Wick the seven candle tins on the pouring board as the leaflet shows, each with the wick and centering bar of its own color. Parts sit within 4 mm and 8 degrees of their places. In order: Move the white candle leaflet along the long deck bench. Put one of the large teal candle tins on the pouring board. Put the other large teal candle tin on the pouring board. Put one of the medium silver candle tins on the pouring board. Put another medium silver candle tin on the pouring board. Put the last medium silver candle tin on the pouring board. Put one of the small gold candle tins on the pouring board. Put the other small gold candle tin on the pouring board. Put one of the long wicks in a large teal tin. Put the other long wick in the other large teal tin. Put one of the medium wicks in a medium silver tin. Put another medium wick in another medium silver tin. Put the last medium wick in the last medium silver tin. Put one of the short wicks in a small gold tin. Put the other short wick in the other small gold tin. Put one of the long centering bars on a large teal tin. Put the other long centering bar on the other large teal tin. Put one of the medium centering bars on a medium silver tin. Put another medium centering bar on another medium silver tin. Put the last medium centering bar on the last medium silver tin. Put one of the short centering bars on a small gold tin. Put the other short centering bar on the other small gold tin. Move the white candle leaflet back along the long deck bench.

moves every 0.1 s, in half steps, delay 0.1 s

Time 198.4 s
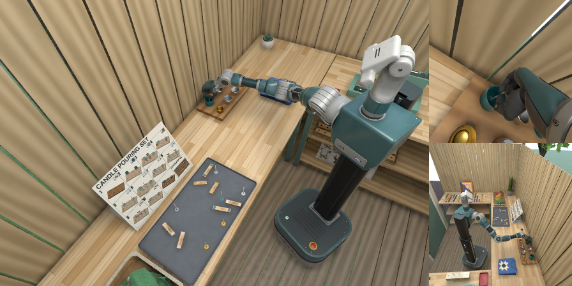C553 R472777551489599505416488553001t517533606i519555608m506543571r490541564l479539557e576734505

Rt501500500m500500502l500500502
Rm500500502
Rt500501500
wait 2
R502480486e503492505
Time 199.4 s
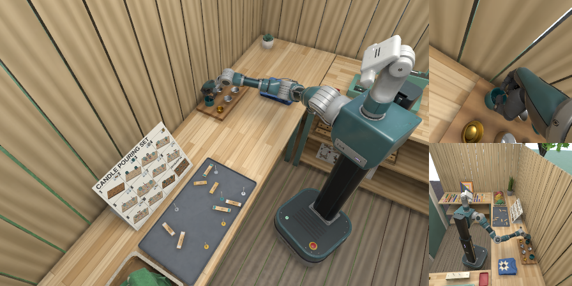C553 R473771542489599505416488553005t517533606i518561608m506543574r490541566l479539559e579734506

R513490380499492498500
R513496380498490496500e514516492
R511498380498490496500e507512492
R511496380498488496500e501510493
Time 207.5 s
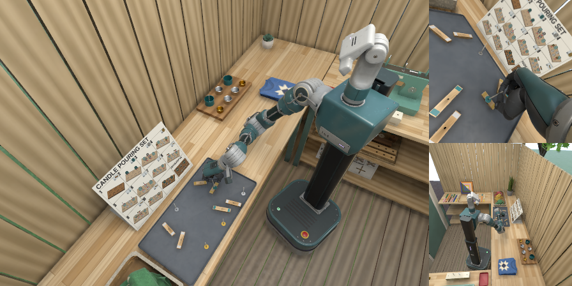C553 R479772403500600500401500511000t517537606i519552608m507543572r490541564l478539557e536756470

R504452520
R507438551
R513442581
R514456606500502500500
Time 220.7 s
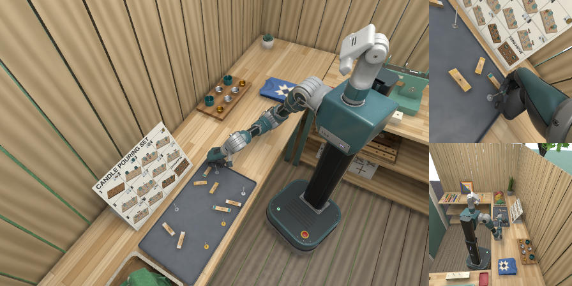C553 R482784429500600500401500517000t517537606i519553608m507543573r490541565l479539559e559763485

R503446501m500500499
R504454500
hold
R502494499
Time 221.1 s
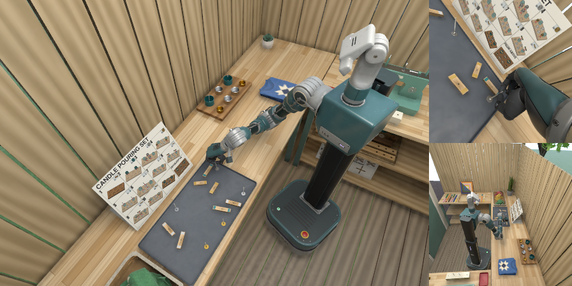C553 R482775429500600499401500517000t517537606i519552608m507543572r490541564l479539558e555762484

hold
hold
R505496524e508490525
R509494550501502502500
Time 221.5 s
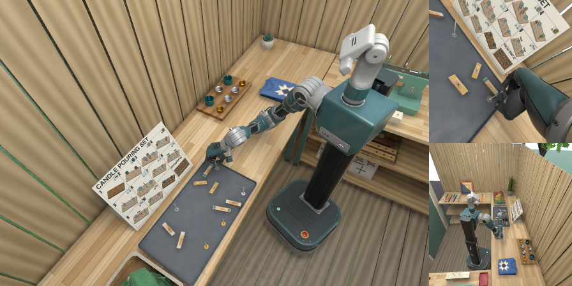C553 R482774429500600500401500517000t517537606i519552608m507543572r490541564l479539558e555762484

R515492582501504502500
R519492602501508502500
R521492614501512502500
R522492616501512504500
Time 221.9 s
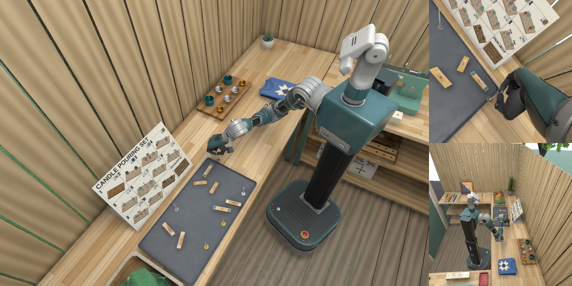C553 R484773444499600500402499519000t517537606i519552608m507543572r490541564l479539558e562758495

R521492614501514504500
R520490615501514504500
R520492615501514504500
R520492615501514504500
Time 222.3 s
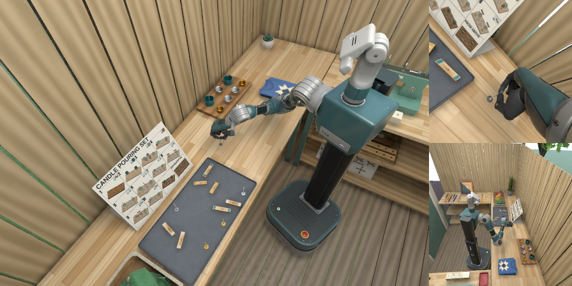C553 R488771467497600500404497528000t517537606i519552608m507543572r490541564l479539558e578755505

R520492615501514504500e566476526
R519492613501514504500e561476523
R519492613501514504500e556478517
R519492613501514504500e552480512
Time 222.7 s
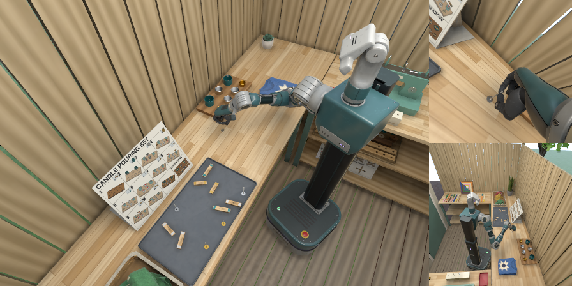C553 R492770491495600501407495537000t517537606i519552608m507543572r490541564l479539558e591750510

R519492613502514506500e545480510
R519492613504514505500
R521492612503514503500
R519490613501514504500
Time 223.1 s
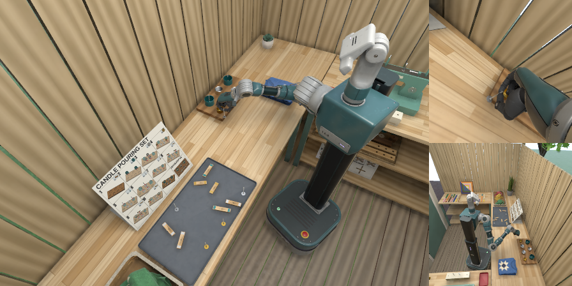C553 R495768514492600502411492546000t517537606i519552608m507543572r490541564l479539558e601746512

R519492613501512504500
R518492611501510502500
R517494603501506502500
R514498591
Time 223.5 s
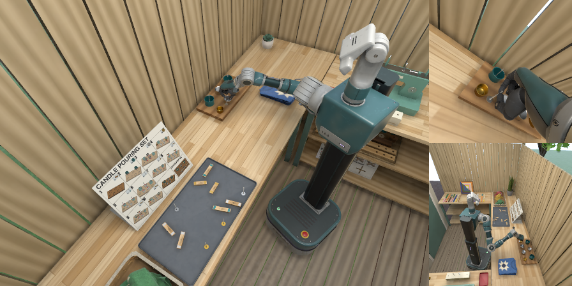C553 R499766537490599503416490553000t517537606i519552608m507543572r490541564l479539558e605742515

R512508564
R508514536
R503510512
hold
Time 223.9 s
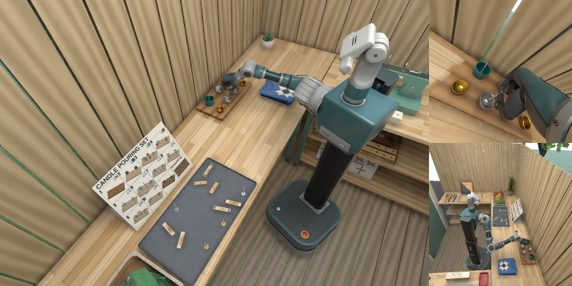C553 R501768552490599503416490553000t517537606i519552608m507543572r490541564l479539558e607739517

hold
R499500498
R499500498
R499510496
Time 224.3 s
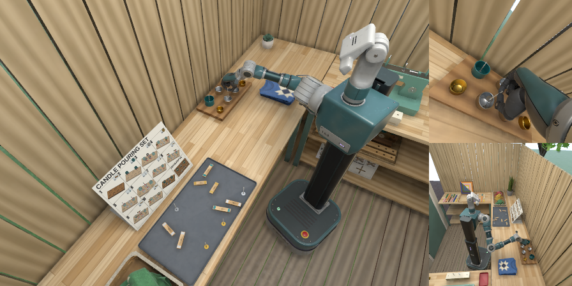C553 R501768552490599503416489553000t517537606i519552608m507543572r490541564l479539558e607739516

R498530494501500502500
R499546496
R499552498501500502500
R499544496
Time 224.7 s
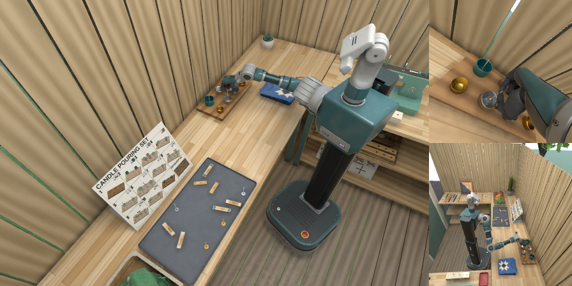C553 R501773552489599503416489554000t517537606i519552608m507543572r490541564l479539558e607742515

R499532496
R499516496t501500500
Rt500501500i500499500
Rt500499500i500501500
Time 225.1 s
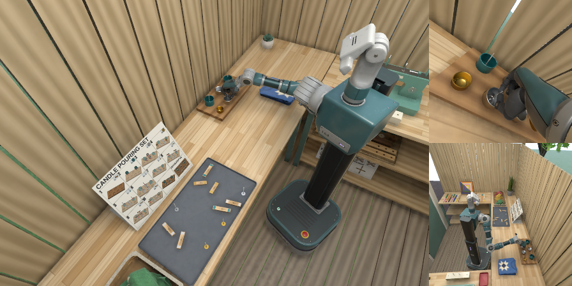C553 R501780552488599504416488553000t517537606i519552608m507543572r490541564l479539558e606744512

Rt500498500i500502500
Rt500497500i500503500
Rt500497500i499503500
Rt500495501i499508500m500500501r500500501l500500501
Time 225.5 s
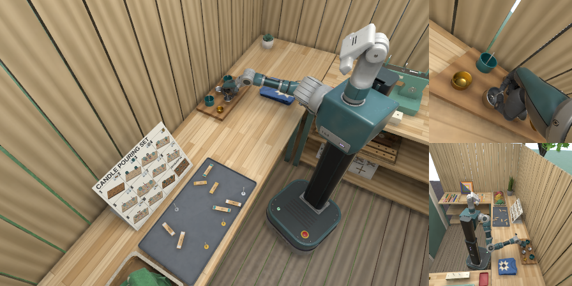C553 R501781552488599504416488553000t517535606i519554608m507543572r490541564l479539558e607744512

R501498497t500498500m500500502
Rt500499500r500500502l500500502
hold
hold
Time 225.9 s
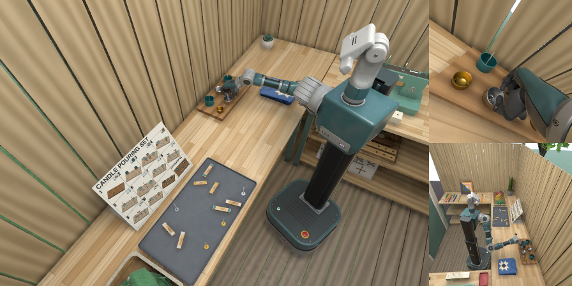C553 R501780552488599504416488553005t517532606i518561608m507543574r490541566l479539559e607744512

hold
Rm499500501
hold
R498500494
hold
hold
R499498498
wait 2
R499480486
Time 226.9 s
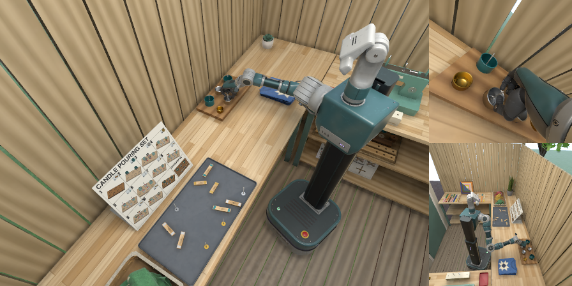C553 R500781552488599504416488553005t517532606i518562608m506543574r490541566l479539560e606744512

R494464468
R489460433500498500500
R484470405500496500500e493508494
R481482387499492498500
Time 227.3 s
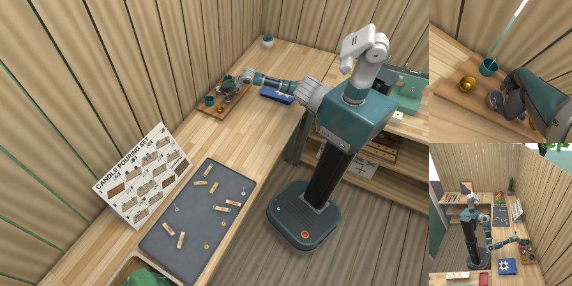C553 R499775546488599504416488553005t517532606i518562608m506543574r490541566l479539560e606745512

R480490383499490496500
R479496381499488496500
R479496381499486496500
R479496381499484496500
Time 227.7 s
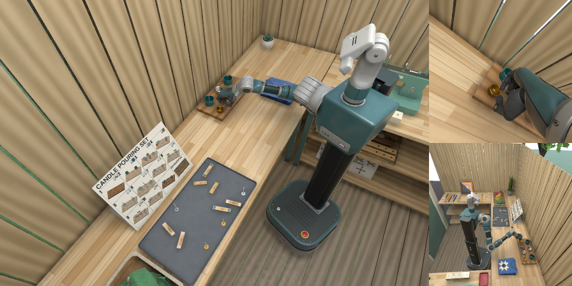C553 R496773523489599503413489548005t517532606i518562608m506543574r490541566l479539560e604748509

R480496383500484496500
R480496383501486497500
R480496383499486498500
R481496381499486496500e444516490
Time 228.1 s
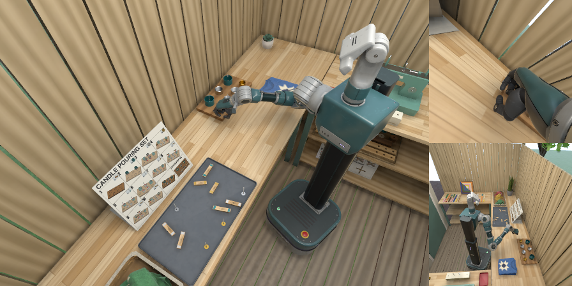C553 R492772500491600502408491539005t517532606i518562608m506543574r490541566l479539560e597752507

R481496381499484496500
R480496383499484496500
R480498383499486496500
R482496383500486496500
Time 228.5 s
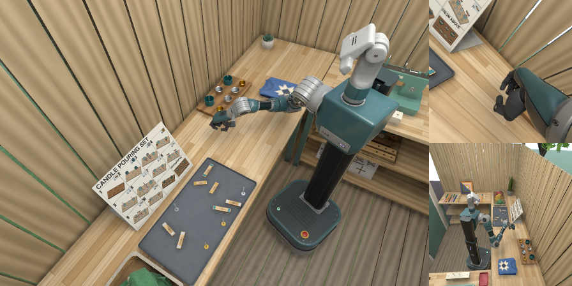C553 R488772476493600501405493529005t517532606i518562608m506543574r490541566l479539560e585756504

R482496383500486496500
R482496383499484496500
R482496383499484496500e423512453
R483496382499484498500e425510446
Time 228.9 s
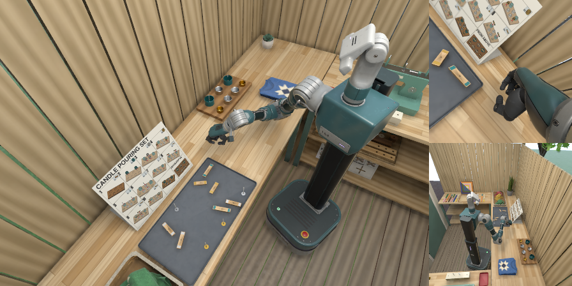C553 R484771453496600501402496520005t517532606i518562608m506543574r490541566l479539560e569759496

R484496384499486498500e430508437
R484496384499486496500
R483494382499486496500
R483494382499488498500
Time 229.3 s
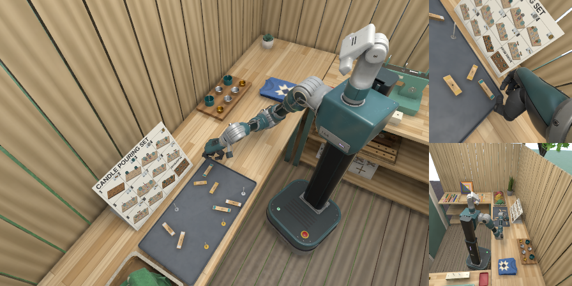C553 R480771430498600501401498510005t517532606i518562608m506543574r490541566l479539560e554761483

R485494386497490499500
R486494394
R489496406500496500500
R493496428500498500500
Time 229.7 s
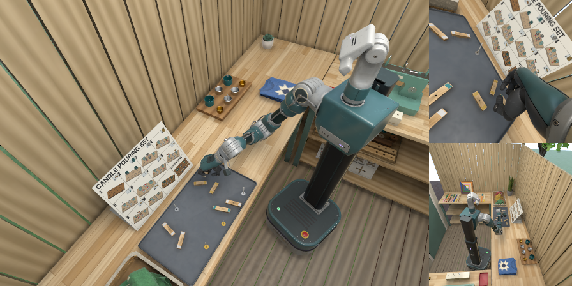C553 R476770407500600500400500504005t517532606i518562608m506543574r490541566l479539560e544762465

R497496454
R498498479
hold
hold
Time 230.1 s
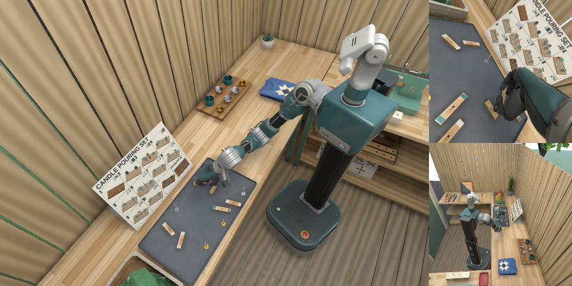C553 R475770396500600500400500503005t517532606i518562608m506543574r490541566l479539560e541761456

hold
hold
R504498500
R505498502
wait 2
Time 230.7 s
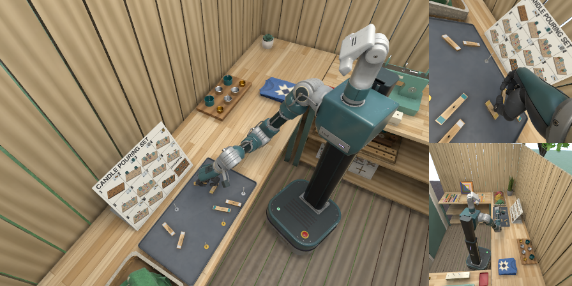C553 R475770396500600500400500503005t517532606i518562608m506543574r490541566l479539560e541761456

hold
B499501500
B493505500
B482514499
B469524499
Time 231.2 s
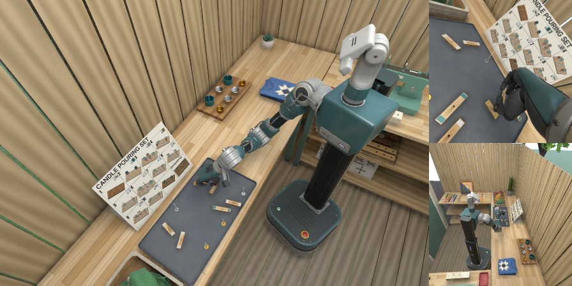C553 R475770396500600500400500503005t517532606i518562608m506543574r490541566l479539560e542761456

B458532498
B452536498
B451536498
R498502501 B455533499
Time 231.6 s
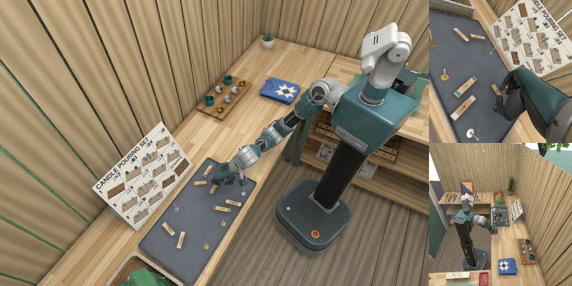C553 R495769397500600500400500503005t517532606i518562608m506543574r490541566l479539560e561761457

B463528499
B474520499
B488509499
hold
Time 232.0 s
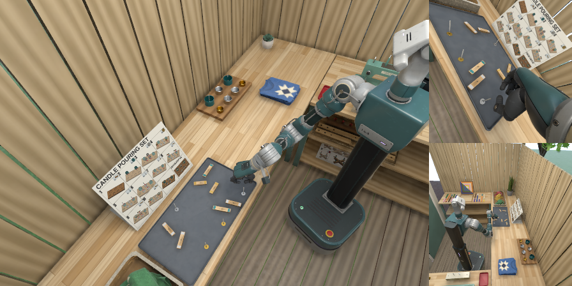C553 R515770398500600500400500504005t517532606i518562608m506543574r490541566l479539560e581761458

hold
hold
hold
hold
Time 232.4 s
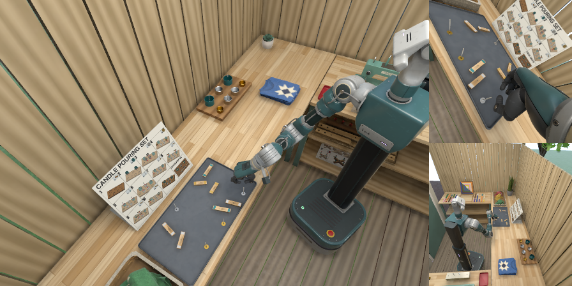C553 R514770399500600500400500504005t517532606i518562608m506543574r490541566l479539560e581761458

hold
hold
hold
hold
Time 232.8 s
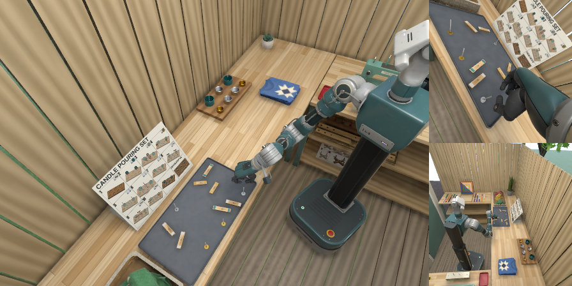C553 R515770398500600500400500504005t517532606i518562608m506543574r490541566l479539560e581761458

R504520500
R506540500
R506556500
R504554498
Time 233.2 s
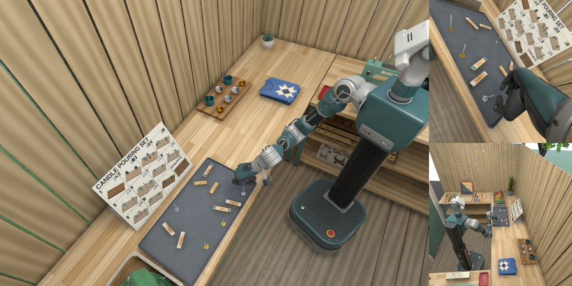C553 R515775398500600500400500504005t517532606i518562608m506543574r490541566l479539560e583762459

R504546498
R504532498
R502516499
hold
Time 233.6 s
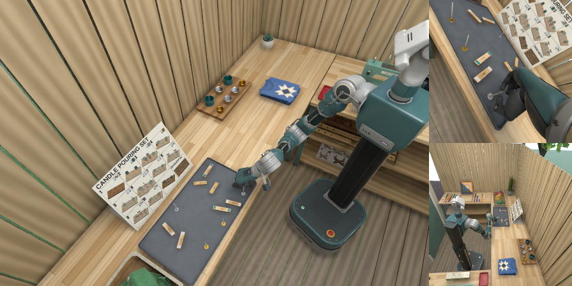C553 R515784398500600500400500504005t517532606i518562608m506543574r490541566l479539560e587764460

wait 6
Rt500505500i500495500
hold
Ri500495500
Ri501495500
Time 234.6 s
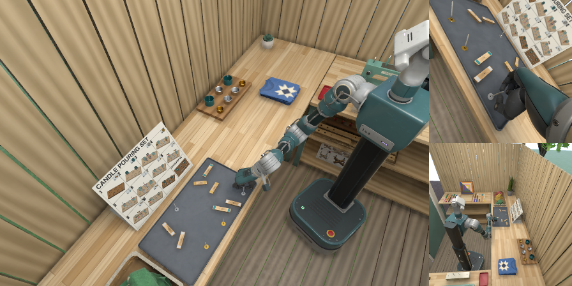C553 R515784398500600500400500504000t517536606i518558608m506543574r490541566l479539560e587764460

Ri500495500
Rt500501500i500495499
Rt500502500i500496499
Rt500499500i500499499
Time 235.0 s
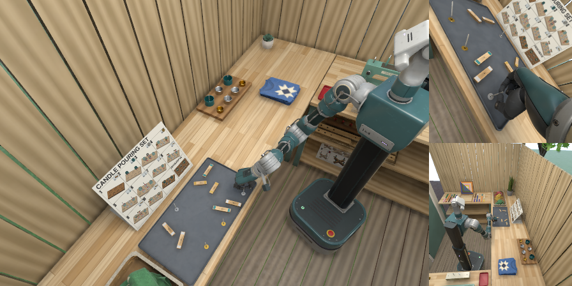C553 R515784398500600500400500504000t517537606i519554608m506543574r490541566l479539560e587764460

Ri500499499m500500499r500500499l500500499
Rt500501499i500498499m500500498r500500498
R502490499l500500498
R502476499
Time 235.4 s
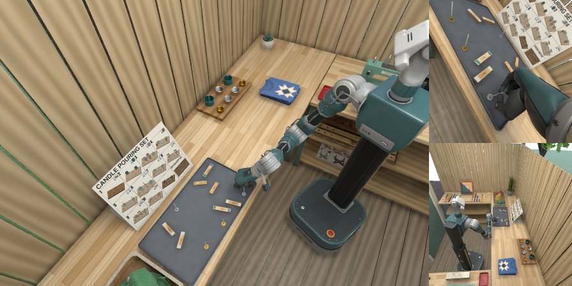C553 R515784398500600500400500504000t517537606i519553608m506543573r490541565l478539559e587764460

R500458500m500500499
R503446501
R503452501t501501500
hold
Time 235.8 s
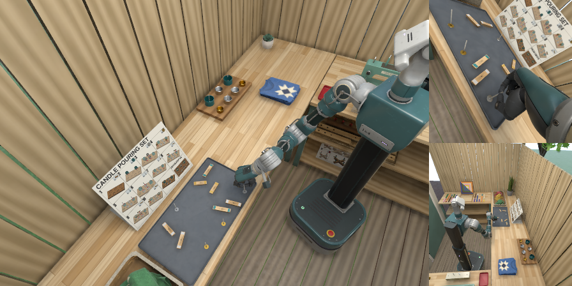C553 R515776398500600500400500504000t517537606i519552608m506543572r490541564l478539558e584762459

R502492499
hold
hold
R499498524
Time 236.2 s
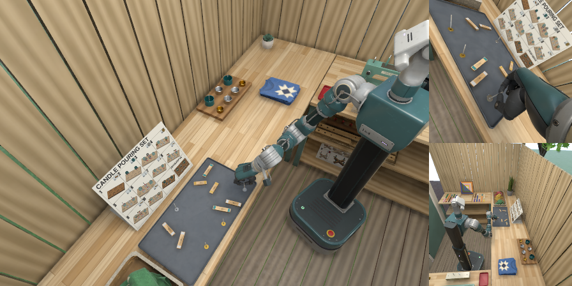C553 R515774398500600500400500504000t518537606i519552608m506543572r490541564l478539558e583762458

R493498552500502500500
R488496587500506500500e506494569
R484494606501508502500
R483494619501512502500
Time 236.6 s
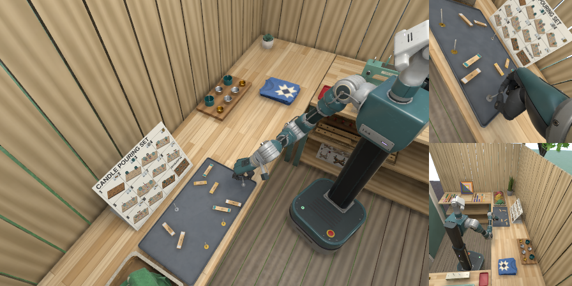C553 R514774408500600500400500505000t518537606i519552608m506543572r490541564l478539558e584762465

R485494618501516502500
R485494618501518502500
R483494619501520502500
R483494619503520501500
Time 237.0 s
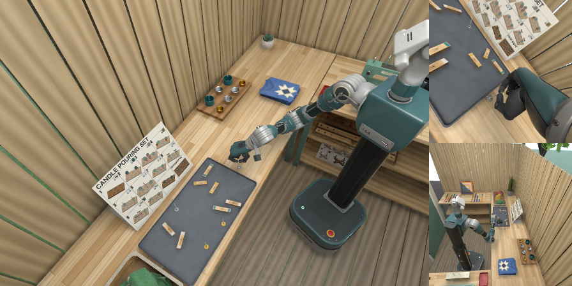C553 R510772431499600500401499515000t518537606i519552608m506543572r490541564l478539558e589760481

R485494618503520501500
R483494619503520501500
R483494619501520502500
R483494619501520502500e521484546
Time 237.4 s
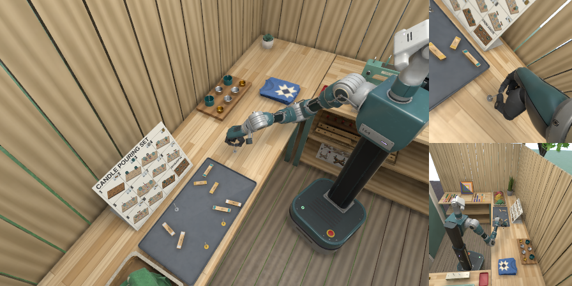C553 R506771456498600501404498528000t518537606i519552608m506543572r490541564l478539558e594758491

R485494618502520504500
R485494618503518503500
R485494618503518501500
R485494618503520501500
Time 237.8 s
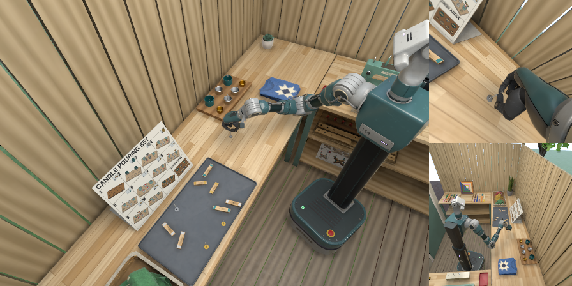C553 R502770480497600501409496541000t518537606i519552608m506543572r490541564l478539558e598755499

R485494618501520502500
R483492617502520504500
R483492617503520503500e495478524
R485494616503520501500e490476523
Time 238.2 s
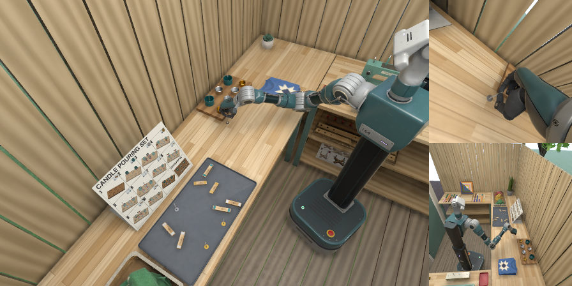C553 R499769504496600502415496553000t518537606i519552608m506543572r490541564l478539558e599752504

R485494618503520501500e486474523
R485494618501520502500
R485492616503518503500
R485494616503518503500
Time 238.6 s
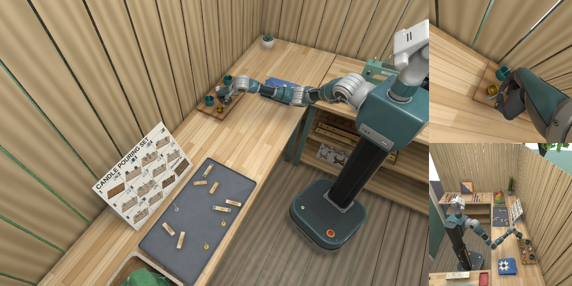C553 R495768528496600503423495564000t518537606i519552608m506543572r490541564l478539558e596747508

R485494616503516503500
R483494617501514502500
R482494615501510502500
R483496608
